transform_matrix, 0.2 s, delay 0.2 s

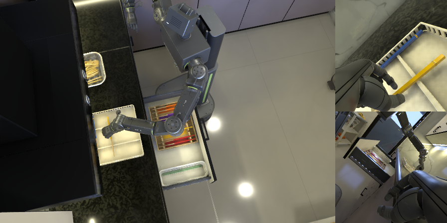R 203 -392 217, 9 33 -94, 25 91 34, 1, tips 19 27 105, 18 52 106, 4 29 64, -7 28 54, -17 30 50. L 638 204 231, -4 0 -100, -97 23 4, 1, tips 19 -27 105, 18 -52 106, 5 -29 64, -8 -28 55, -17 -30 49. Base. Camera 507 748 1847, -14 -30 -94, -90 44 -1
right matrix: -0.965 0.248 0.092 0.203 0.264 0.906 0.332 -0.392 -0.001 0.344 -0.939 0.217; gripper: 0.001; thumb: 0.019 0.027 0.105; index: 0.018 0.052 0.106; middle: 0.004 0.029 0.064; ring: -0.007 0.028 0.054; little: -0.017 0.030 0.050
left matrix: -0.225 -0.974 -0.037 0.638 -0.974 0.225 0.003 0.204 0.006 0.036 -0.999 0.231; gripper: 0.001; thumb: 0.019 -0.027 0.105; index: 0.018 -0.052 0.106; middle: 0.005 -0.029 0.064; ring: -0.008 -0.028 0.055; little: -0.017 -0.030 0.049
base: 0.000 0.000 0.000

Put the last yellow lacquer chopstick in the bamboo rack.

right matrix: -0.965 0.247 0.092 0.203 0.264 0.906 0.332 -0.392 -0.002 0.345 -0.939 0.217; ring: -0.007 0.028 0.055; little: -0.016 0.029 0.050
left matrix: -0.227 -0.973 -0.034 0.639 -0.974 0.227 0.003 0.204 0.005 0.034 -0.999 0.222
